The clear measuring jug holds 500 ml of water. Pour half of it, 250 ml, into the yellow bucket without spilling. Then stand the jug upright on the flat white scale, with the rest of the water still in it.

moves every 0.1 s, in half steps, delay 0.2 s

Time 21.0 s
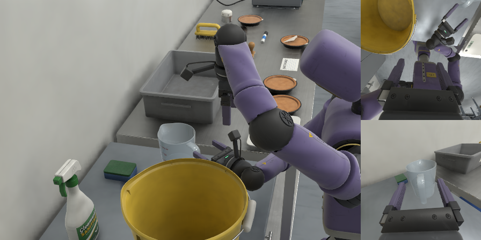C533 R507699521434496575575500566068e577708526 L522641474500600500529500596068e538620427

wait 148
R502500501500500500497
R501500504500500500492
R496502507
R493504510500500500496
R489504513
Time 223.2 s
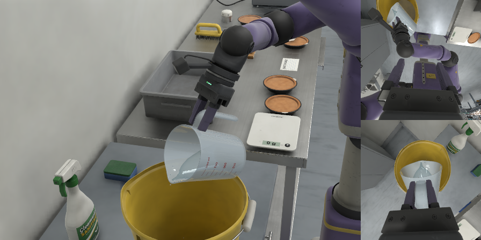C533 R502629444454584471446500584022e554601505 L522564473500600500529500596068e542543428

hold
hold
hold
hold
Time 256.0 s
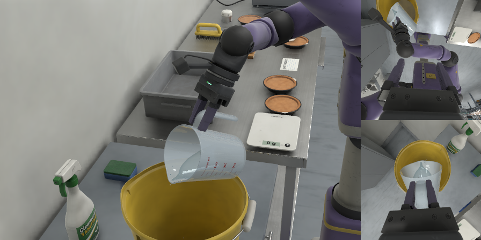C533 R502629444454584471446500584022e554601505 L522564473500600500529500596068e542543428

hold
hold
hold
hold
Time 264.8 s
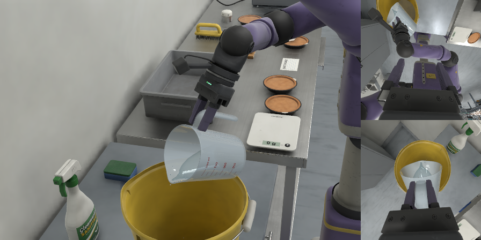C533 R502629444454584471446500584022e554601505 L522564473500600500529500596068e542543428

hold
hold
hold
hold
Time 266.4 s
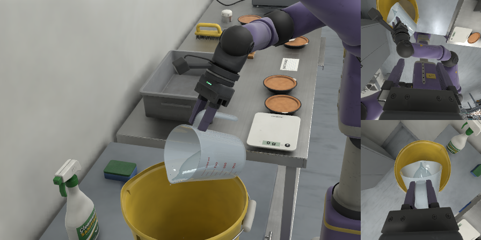C533 R502629444454584471446500584022e554601505 L522564473500600500529500596068e542543428

hold
hold
hold
hold
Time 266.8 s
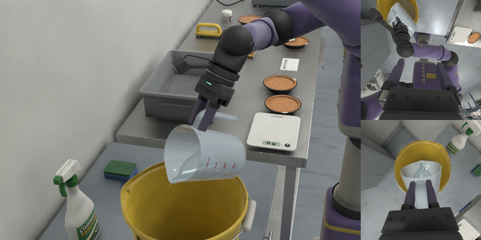C533 R502629444454584471446500584022e554601505 L522564473500600500529500596068e542543428

hold
hold
hold
hold
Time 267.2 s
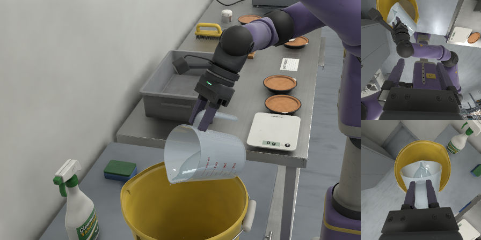C533 R502629444454584471446500584022e554601505 L522564473500600500529500596068e542543428

hold
hold
hold
hold
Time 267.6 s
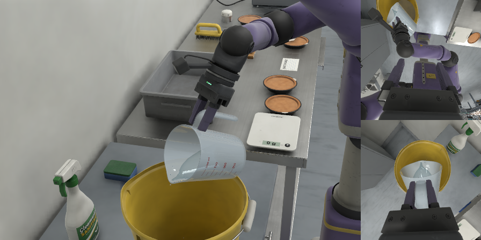C533 R502629444454584471446500584022e554601505 L522564473500600500529500596068e542543428

hold
hold
hold
hold
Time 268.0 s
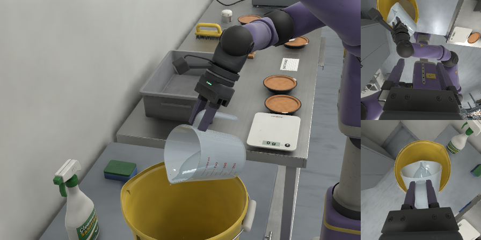C533 R502629444454584471446500584022e554601505 L522564473500600500529500596068e542543428

hold
hold
hold
hold
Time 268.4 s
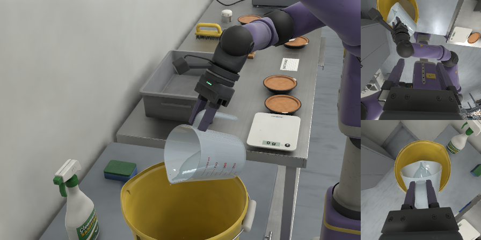C533 R502629444454584471446500584022e554601505 L522564473500600500529500596068e542543428

hold
hold
hold
hold
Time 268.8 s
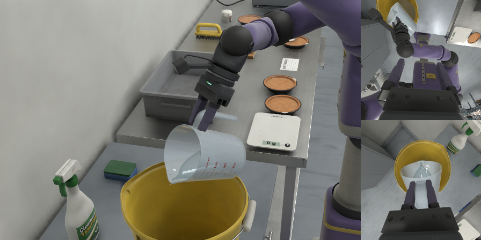C533 R502629444454584471446500584022e554601505 L522564473500600500529500596068e542543428

hold
hold
hold
hold
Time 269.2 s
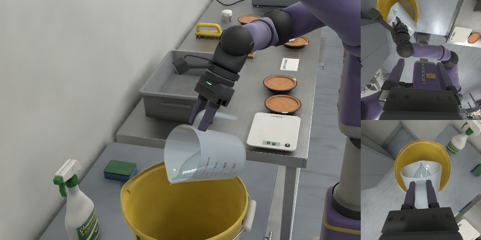C533 R502629444454584471446500584022e554601505 L522564473500600500529500596068e542543428

hold
hold
hold
hold
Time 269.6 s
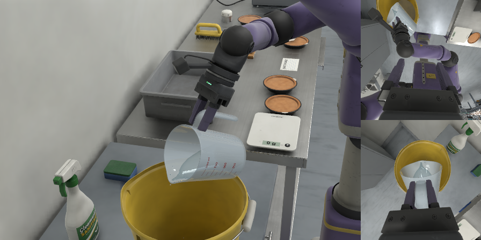C533 R502629444454584471446500584022e554601505 L522564473500600500529500596068e542543428

hold
hold
hold
hold
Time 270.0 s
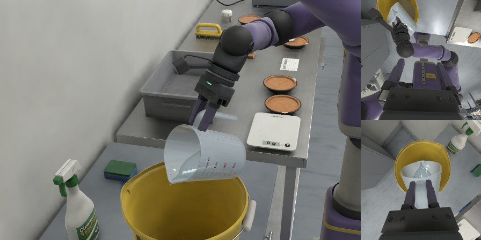C533 R502629444454584471446500584022e554601505 L522564473500600500529500596068e542543428

hold
hold
hold
hold
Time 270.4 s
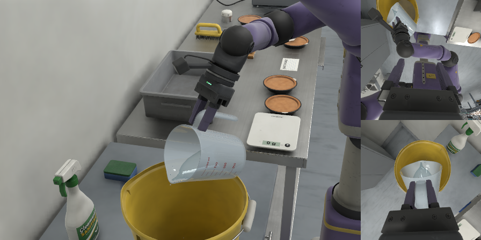C533 R502629444454584471446500584022e554601505 L522564473500600500529500596068e542543428

hold
hold
hold
hold
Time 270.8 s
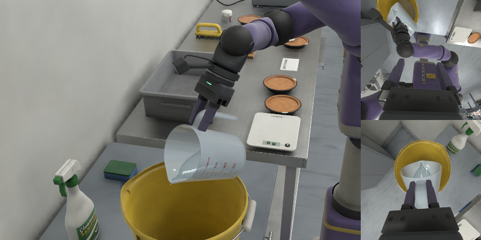C533 R502629444454584471446500584022e554601505 L522564473500600500529500596068e542543428

hold
hold
hold
hold
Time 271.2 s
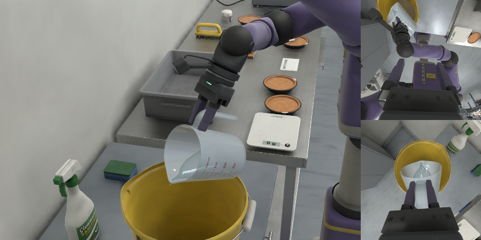C533 R502629444454584471446500584022e554601505 L522564473500600500529500596068e542543428

hold
hold
hold
hold
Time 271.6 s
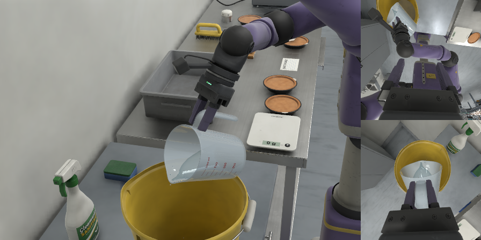C533 R502629444454584471446500584022e554601505 L522564473500600500529500596068e542543428

hold
hold
hold
hold
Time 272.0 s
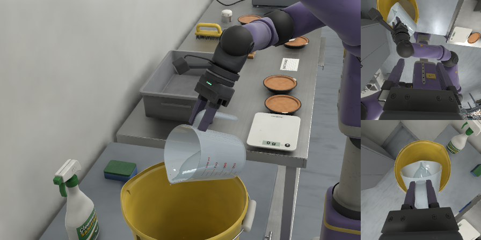C533 R502629444454584471446500584022e554601505 L522564473500600500529500596068e542543428

hold
hold
hold
hold
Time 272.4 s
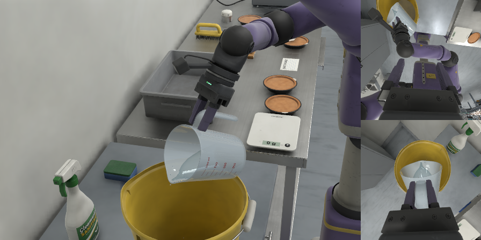C533 R502629444454584471446500584022e554601505 L522564473500600500529500596068e542543428

hold
hold
hold
hold
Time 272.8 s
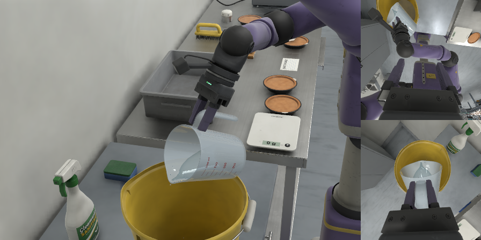C533 R502629444454584471446500584022e554601505 L522564473500600500529500596068e542543428

hold
hold
hold
hold
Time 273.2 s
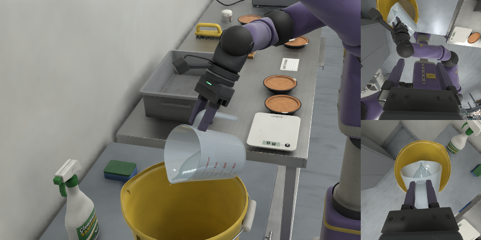C533 R502629444454584471446500584022e554601505 L522564473500600500529500596068e542543428

hold
hold
hold
hold
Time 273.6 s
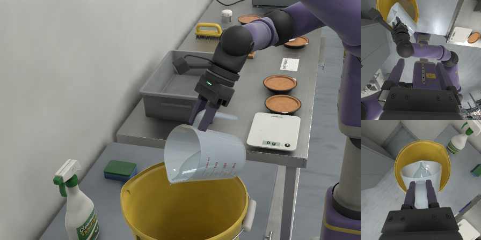C533 R502629444454584471446500584022e554601505 L522564473500600500529500596068e542543428

hold
hold
hold
hold
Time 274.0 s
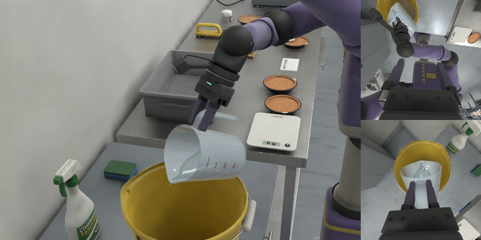C533 R502629444454584471446500584022e554601505 L522564473500600500529500596068e542543428

hold
hold
hold
hold
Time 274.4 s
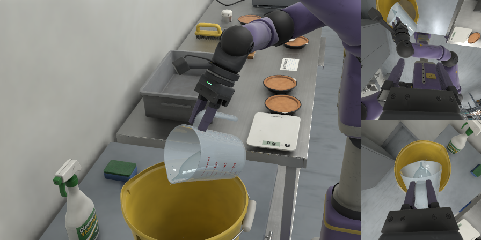C533 R502629444454584471446500584022e554601505 L522564473500600500529500596068e542543428

hold
hold
hold
hold
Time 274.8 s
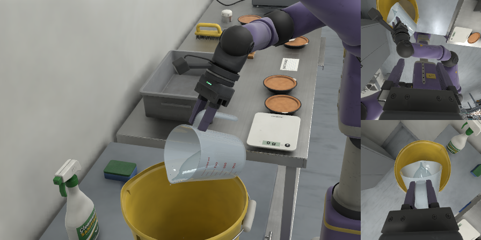C533 R502629444454584471446500584022e554601505 L522564473500600500529500596068e542543428

hold
hold
hold
hold
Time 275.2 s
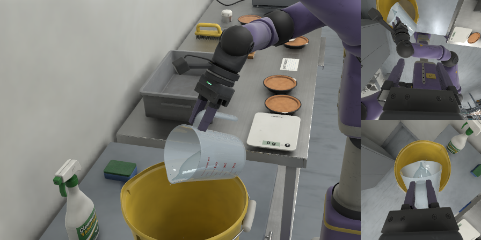C533 R502629444454584471446500584022e554601505 L522564473500600500529500596068e542543428

hold
hold
hold
hold
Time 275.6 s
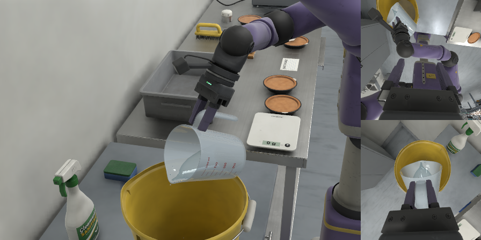C533 R502629444454584471446500584022e554601505 L522564473500600500529500596068e542543428

hold
hold
hold
hold
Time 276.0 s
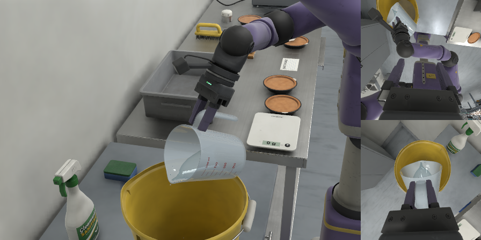C533 R502629444454584471446500584022e554601505 L522564473500600500529500596068e542543428

hold
hold
hold
hold
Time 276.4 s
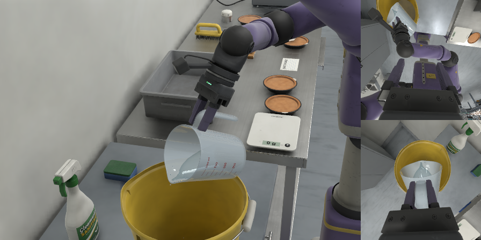C533 R502629444454584471446500584022e554601505 L522564473500600500529500596068e542543428

hold
hold
hold
hold
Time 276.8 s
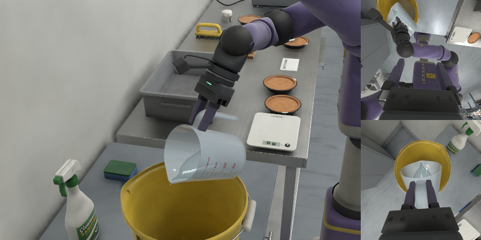C533 R502629444454584471446500584022e554601505 L522564473500600500529500596068e542543428

hold
hold
hold
hold
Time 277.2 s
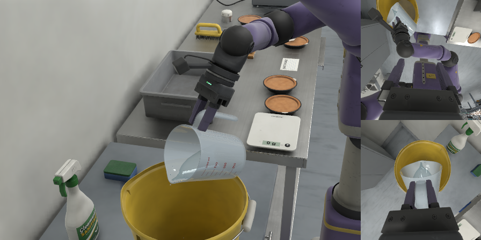C533 R502629444454584471446500584022e554601505 L522564473500600500529500596068e542543428

hold
hold
hold
hold
